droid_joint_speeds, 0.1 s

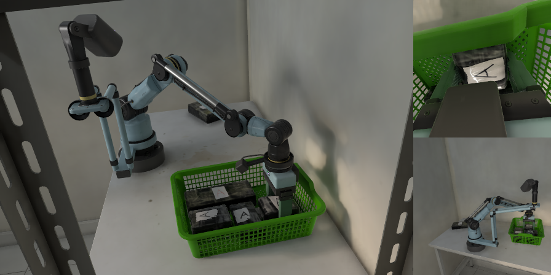R joints 45 55 116 0 90 -49, 375 -376 29, 0 0 -100, 7 -100 0, 76. Camera 171 -1023 581, 5 89 -45, 99 -10 -9

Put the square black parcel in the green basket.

[0.00, 0.00, 0.00, 0.00, 0.00, 0.00, 0.00]
